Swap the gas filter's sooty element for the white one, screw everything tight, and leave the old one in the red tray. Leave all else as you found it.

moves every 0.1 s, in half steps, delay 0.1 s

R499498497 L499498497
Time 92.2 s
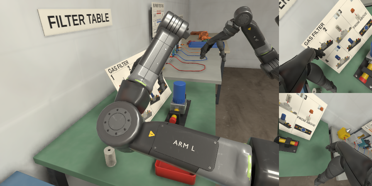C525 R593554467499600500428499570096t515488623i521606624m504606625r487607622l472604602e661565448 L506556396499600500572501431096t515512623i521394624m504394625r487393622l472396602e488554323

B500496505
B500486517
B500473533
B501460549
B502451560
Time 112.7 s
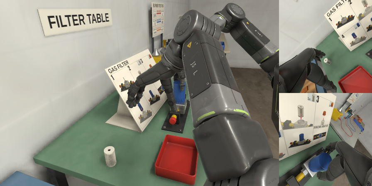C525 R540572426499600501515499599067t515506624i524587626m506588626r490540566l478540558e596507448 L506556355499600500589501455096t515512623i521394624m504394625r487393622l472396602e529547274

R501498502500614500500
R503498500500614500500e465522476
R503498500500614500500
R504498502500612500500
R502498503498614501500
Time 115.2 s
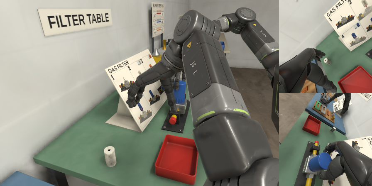C525 R543571429500600499439499421060t515509624i524584626m506584626r490540566l479540559e625513476 L506556355499600500589501455096t515512623i521394624m504394625r487393622l472396602e529547274

Rt500504500i500495500m500495500e496508505
R502500499500496500500t500504500i500495500m500494500
R502498499500492500500t500499500i500499500m500494500
R502500499500488500500t500507500i499496500m500496499
R502500499500478500500t501524496i499489498m500490497r500500498l500500498
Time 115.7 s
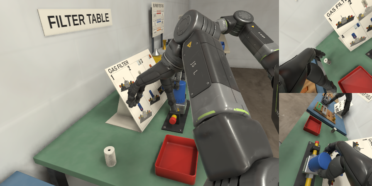C525 R543572429500600499441499419051t515512624i524579626m506578626r490540566l479540559e624516477 L506556355499600500589501455096t515512623i521394624m504394625r487393622l472396602e529547274

R503498498500462500500t503540489i498481496m500483494r500500497
R503498498500432500500t503543486i498479495m499481493l500500497
R503498498500402500500t504543486i498478495m499479493r500500497
R503498498500388500500i498477495r500500497l501501498
R503498498500384500500l501501498e400526456
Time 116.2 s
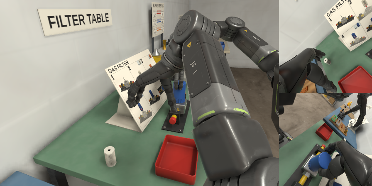C525 R542572430501600500494500400047t515516624i524578625m505577625r490540562l479540556e609525476 L506556355499600500589501455096t515512623i521394624m504394625r487393622l472396602e529547274

R503498498500384500500t503543485r500500497l500501498e404512441
R504498499500384500500
R504498499502384499500r500501497l500500498
R506498501502386499500e437492429
R504498499502396499500m501479493l500501498e460448413
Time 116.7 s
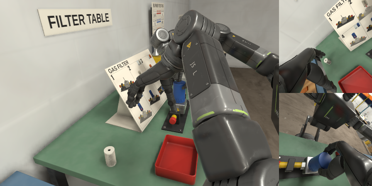C525 R539572429501600500582499442046t515516624i524578625m505576625r491541558l479541553e589527461 L506556355499600500589501455096t515512623i521394624m504394625r487393622l472396602e529547274

R504498502503404500500r499501499e479420402
R504498502501404502500e494424409
R504498502501396502500e499448434
R502498503502388499500r500501499
R502498503500384500500e513476488
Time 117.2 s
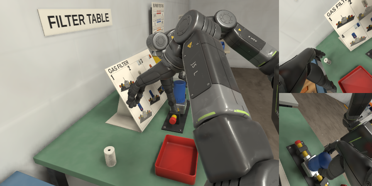C525 R539572427500600501596500527046t515516624i524578625m506577625r490542557l478542551e588512444 L506556355499600500589501455096t515512623i521394624m504394625r487393622l472396602e529547274

R502498503500382500500
R501498502501384502500
R501498502501384502500e539482531
R500498503500384500500
R500498503500386500500e554492555
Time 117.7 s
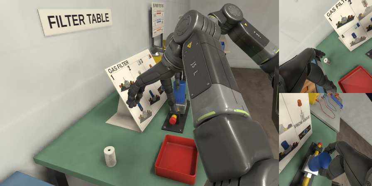C525 R540571426499600501536499593046t514516624i524578625m506577625r490542556l478542551e594508447 L506556355499600500589501455096t515512623i521394624m504394625r487393622l472396602e529547274

R501498502498386501500
R501498502498386501500e565512577
R501498502498384501500
R500498500500384500500 L503498500
R500498500500384500500e571556585
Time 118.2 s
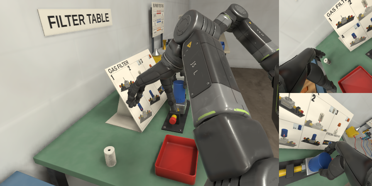C525 R542571426499600500432500574046t514516624i524577625m506577625r490542556l478542551e612512469 L506556355499600500589501455096t515512623i521394624m504394625r487393622l472396602e529547274

R502498499500386500500t505539488i498480496m500481494r500501499
R502498499498390501500t506543485i497478494m499479493
R502498499498394501500t506542486i497478495
R502498499500396500500t505534490i498482496m500483495l500500499
R500498497500402500500t503531492i499483497m501485496e494582533
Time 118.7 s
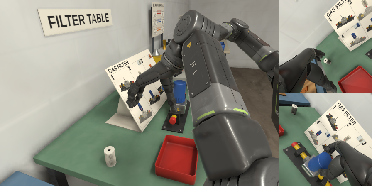C525 R543571427500600499400500496046t515516624i523577625m505576625r490543556l478542551e623526483 L506556355499600500589501455096t515512623i521394624m504394625r487393622l472396602e529547274

R502498496498434501500t503535490i498481496m501484495
R503498498498472501500t504540487i498480495m500482494
Rt504543485i497477494m500480493
hold
hold
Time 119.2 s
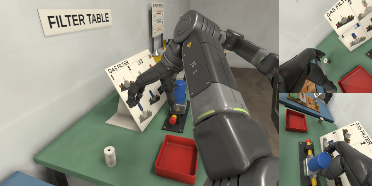C525 R543571428499600499413499450046t515516624i524577625m506576625r490543555l478542550e623537488 L506556355499600500589501455096t515512623i521394624m504394625r487393622l472396602e530547274

Rt502525495i499487498m500488497
R503498498502502499500t500502500i500499500m500499500
R505500497502506499500t500499500i500501500m500501500
R505500497500514500500t500499500i500501500m500501500
R504500499500532500500t501499500i500502500m500502500
R503498500500554500500t501498500i500502500m500502500
